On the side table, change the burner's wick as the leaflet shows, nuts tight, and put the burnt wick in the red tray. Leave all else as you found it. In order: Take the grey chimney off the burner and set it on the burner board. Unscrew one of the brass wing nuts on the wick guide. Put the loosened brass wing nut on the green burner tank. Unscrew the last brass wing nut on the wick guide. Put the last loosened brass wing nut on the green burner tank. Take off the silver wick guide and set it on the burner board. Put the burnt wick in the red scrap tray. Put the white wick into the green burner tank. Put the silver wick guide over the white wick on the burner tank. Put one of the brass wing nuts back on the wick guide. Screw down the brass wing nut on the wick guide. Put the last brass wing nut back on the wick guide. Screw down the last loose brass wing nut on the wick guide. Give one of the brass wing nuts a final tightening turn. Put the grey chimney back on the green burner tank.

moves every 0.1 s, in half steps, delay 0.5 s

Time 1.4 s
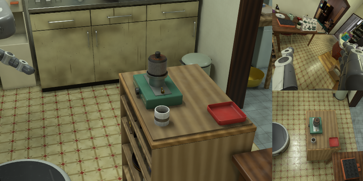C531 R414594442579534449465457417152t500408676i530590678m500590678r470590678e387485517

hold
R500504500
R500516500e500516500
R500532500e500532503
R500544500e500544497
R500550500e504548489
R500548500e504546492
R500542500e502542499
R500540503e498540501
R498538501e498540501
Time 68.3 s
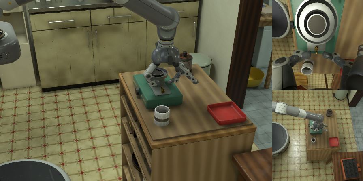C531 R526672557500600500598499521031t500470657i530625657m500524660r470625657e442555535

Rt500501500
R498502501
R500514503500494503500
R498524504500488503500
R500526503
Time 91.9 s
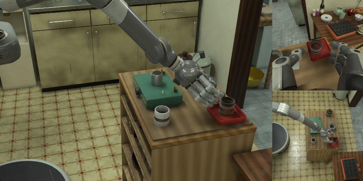C531 R570668538580559491489500401084t500445676i530553678m500553679r470552678e444559535

R401500483500504503500
R402502482
R408506483500504503500
R415510482
R428512485501502502500
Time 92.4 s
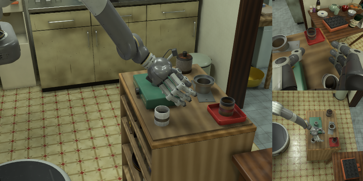C531 R543665534578561488485500401084t500445676i530553678m500553679r470553678e433543525

R445514487501502502500
R466518489
R484520492501502502500
R495512496
R499504498
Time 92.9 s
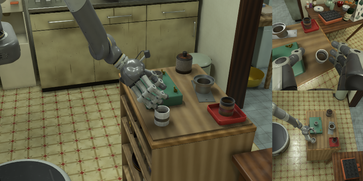C531 R518666529577562486482500402085t500445676i530553678m500553679r470553678e423535518

hold
hold
hold
R514514495498500501500
R528530491
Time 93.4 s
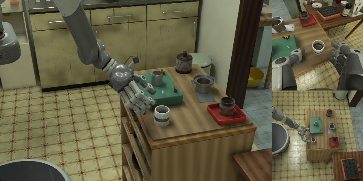C531 R509669527576563485481501402085t500445676i530553678m500553679r470553678e422536514

R534540491
R534540491
R528534493
R522528496t500504500i500496500m500497500r500496500
R516522498t500512500i500488500m500489500r500488500
R513516497r500488500
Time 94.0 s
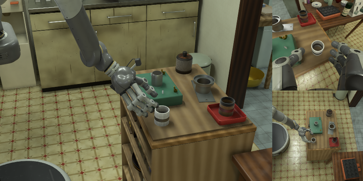C531 R513674525576563485481500402085t500445676i530553678m500553679r470553678e426541514

R507508499t500512500i500488500m500488500r500488500
Rt500511500i500489500m500488500r500490500
Rt500507499i500496499m500496499r500496499
Rt500503500i500497500m500497500r500497500
Rt500506499i500497500m500495499r500497500
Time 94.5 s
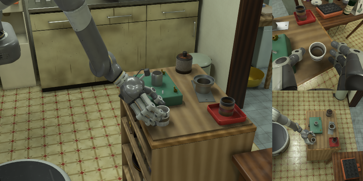C531 R519682524576564485481500402078t500448676i530549678m500550679r470549678e430548513

Rt500515497i500492499m500488498r500492499
Rt500524493i500487497m500483496r500488497
hold
R500496500t500519495i500494499
R500480503500498500500t500515496i500499500m500486497r500492498
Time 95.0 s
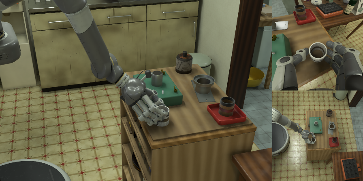C531 R520683524576563485481500402055t500461676i530536678m500539679r470536678e431550513

R500460510500496500500t500512498i500501501m500487498r500493499
R499444531500492500500t500511498i500501500m500488498r500494499
R497438555500488500500t500510498i500501500m500489498
R497440571500486500500t500509498i500501500r500495499
R496444576498486501500t500508498
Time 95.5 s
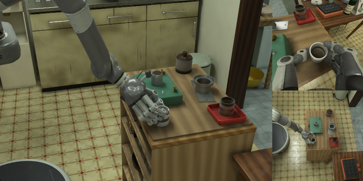C531 R520682524576563485481500402052t500464675i530527677m500539679r470533678e430548513

R498450582498486501500i500501500m500488497
R496454586500486500500
R496456586500486500500m500488498
R495460588500486500500t500510498
R496466586500486500500t500511498i500499500m500488498r500495499
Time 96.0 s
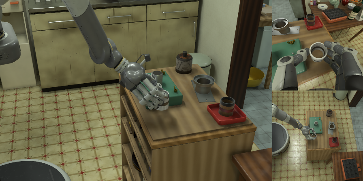C531 R520669535577563492489500401053t500463676i530528677m500539679r470534678e426537519

R497474581500486500500
R497484568500488500500
R497496555500490500500
R498506537
R500512520501496502500
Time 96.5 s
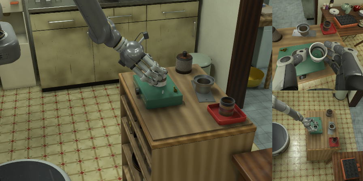C531 R519655561577563502504499400053t500462676i530529677m500538679r470533678e422526533

R502510509
hold
Rt500510498i500501500
hold
hold
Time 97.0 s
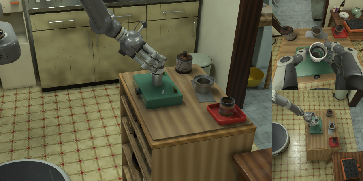C531 R518653576577564509512499401053t500463676i530528677m500539679r470533678e423526538

hold
R498502501499500498500
R497506502
R498508501
R500510500
R500510500
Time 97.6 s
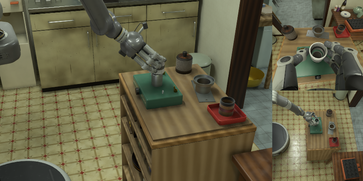C531 R518654577576564510513499401053t500463676i530529677m500539679r470533678e424526538

R500512500
R500510500
R500510500
R500510500
R500512500
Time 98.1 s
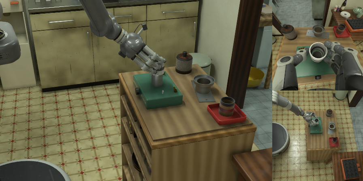C531 R518656577577564509513499401053t500463676i530529677m500539679r470533678e425528538

R500512500
R500510500
R500510500
R498512501
R500512500
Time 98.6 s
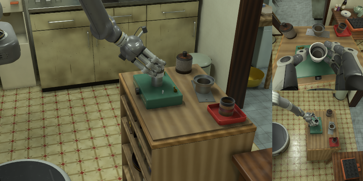C531 R518659577577564509513499401053t500463676i530529677m500539679r470533678e427530538

R500510500
R500510500
R500512500
R500512500
R500510500
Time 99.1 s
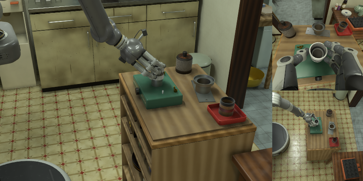C531 R518663577577564509513499401053t500463676i530529677m500539679r470533678e429533537

R500510500
R500510500
R500512500
R500512500
R500510500
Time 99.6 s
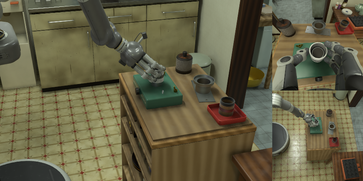C531 R518666577577564509513499401053t500463676i530529677m500539679r470533678e431535537

R502510499
R500510500
R500508500
hold
hold
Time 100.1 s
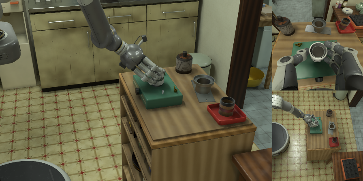C531 R518668577577564509513499401053t500463676i530529677m500539679r470533678e433537536

hold
Rt500507499i500499500m500492499r500497500
R500498500t500502500i500499500m500498500r500499500
Rt500499500i500501500m500501500r500501500
Rt500498500i500503500m500502500r500502500
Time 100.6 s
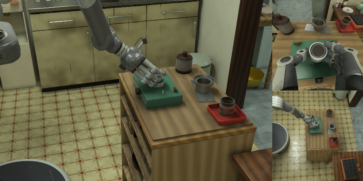C531 R518670577577564509513499401053t500462676i530529677m500539679r470533678e434539536

Rt500496500i500505500m500503500r500504500
Rt500495500i500508500m500505500r500507500
Rt500486500i500518501m500512499r500515500
R497498500t500486500i500519501m500512499r500516500
R486484498m500508499
R472466497t500498500i500504500m500499500r500502500
R461452495t500493500i500508500m500505500r500507500
R465448497t500485500i500515500m500514500r500514500e459452499
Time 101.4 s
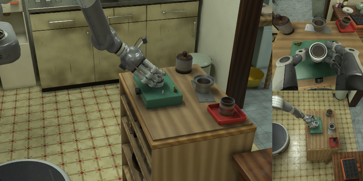C531 R518670577577564509513499401060t500459676i530533677m500542679r470537678e434539536

R512458503500500497500t500483500i500517500m500516500r500516500e477474503
R565474505e505504509
R596496509500500497500
R601508510502502496500
R600514511504500495500
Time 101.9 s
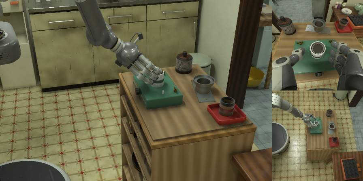C531 R512662576577563509513499401085t500445676i530554678m500554678r470554678e426530536

R597518511501500494500
R593524509501500494500
R589526510
R573526506502500496500
R556524507
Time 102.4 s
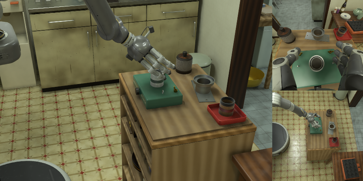C531 R531659578579561510513499401114t500430676i530568678m500567678r470567678e433537538

R538520503500502497500
R525514503
R511508501500500497500
hold
R499500498
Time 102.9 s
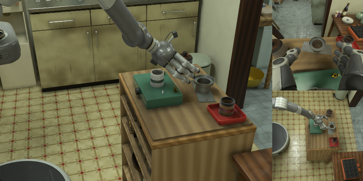C531 R555666581581558510513500401114t500430676i530568678m500567678r470567678e442552542

hold
hold
hold
R512516503
R525532506500500503500
